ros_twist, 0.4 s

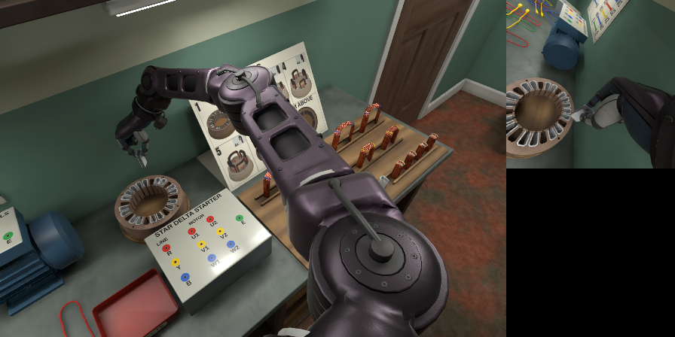R 610 -373 175, 1 3 -100, 81 58 3, 2, tips 14 28 104, 13 47 105, 6 37 56, -8 35 49, -18 34 45. Base. Camera 106 -46 674, 32 -59 -74, -90 -44 -4

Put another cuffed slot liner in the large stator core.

twist: {linear: {x: 0.000, y: 0.000, z: -0.057}, angular: {x: 0.00, y: 0.00, z: 0.00}}
gripper: {position: 0.000}
thumb: {thumb_x: 0.000, thumb_y: 0.000, thumb_z: 0.000}
index: {index_x: 0.000, index_y: 0.000, index_z: 0.000}
middle: {middle_x: 0.000, middle_y: 0.000, middle_z: 0.000}
ring: {ring_x: 0.000, ring_y: 0.000, ring_z: 0.000}
little: {little_x: 0.000, little_y: 0.000, little_z: 0.000}
cmd_vel: {linear: {x: 0.000, y: 0.000}, angular: {z: 0.000}}
